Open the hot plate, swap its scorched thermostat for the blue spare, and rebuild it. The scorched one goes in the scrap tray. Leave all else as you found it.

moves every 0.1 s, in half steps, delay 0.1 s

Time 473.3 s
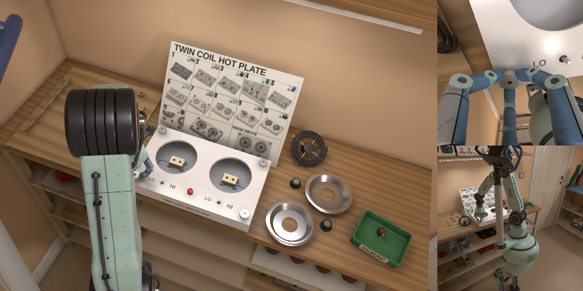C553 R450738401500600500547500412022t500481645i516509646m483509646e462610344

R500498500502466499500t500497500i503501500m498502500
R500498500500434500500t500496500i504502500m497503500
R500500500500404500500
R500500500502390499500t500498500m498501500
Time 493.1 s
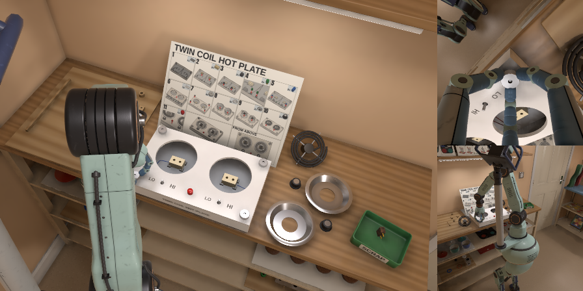C553 R450738401500600500519500598022t500481646i517509646m484510646e462610344

R500498500501616502500
R500498500500616500500
R500498500500616500500
R500498500501614502500
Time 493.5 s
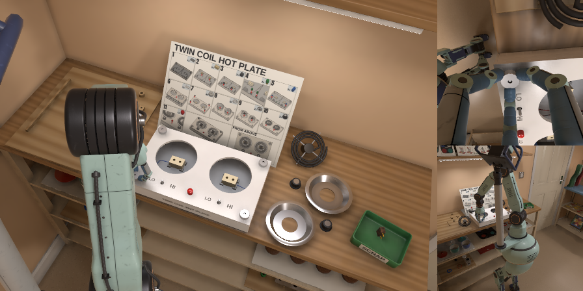C553 R450738401500600500588500548022t500481646i516509646m484509646e462610344

R500498500501616502500
R500498500500616500500
R500498500500616500500
R500498500500616500500
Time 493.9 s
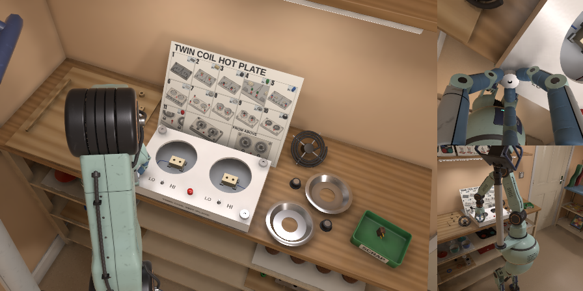C553 R450738401500600500593500464022t500481646i516509646m484509646e462610344

R500498500500608500500
R500498500500566500500
R500498500500522500500
R500498500500504500500t500512494i486492492m514491492
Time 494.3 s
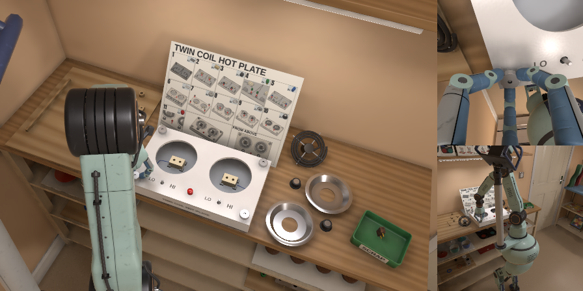C553 R450738401500600500546500411022t500481646i516509646m484509646e462610344

Rt500509496i489493494m511493494
Rt500507497i491495496m509495496
R500498500500496500500t500503499i497498499m503498499
R500498500500490500500t500499500i501500500m499500500
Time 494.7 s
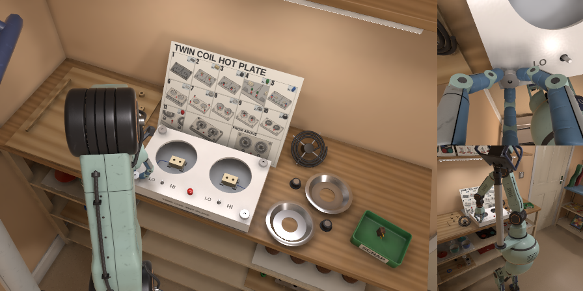C553 R450738401500600500545500411023t500481646i517509646m483509646e462610344

R500498500500480500500t500497500i502501500m498501500
R500498500500466500500t500495500i504502500m496502500
R500500500500434500500
R500500500500404500500
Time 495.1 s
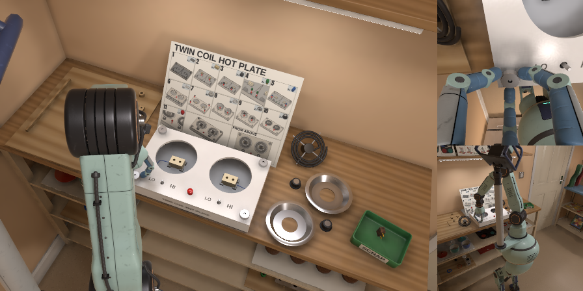C553 R450738401500600500563500423030t500477646i519511646m480511646e462610344

R500500500500390500500i502501500m498502500
R500500500500388500500t500499500i502501500
R500500500500388497500
R500500500500386497500t500499500i501501500
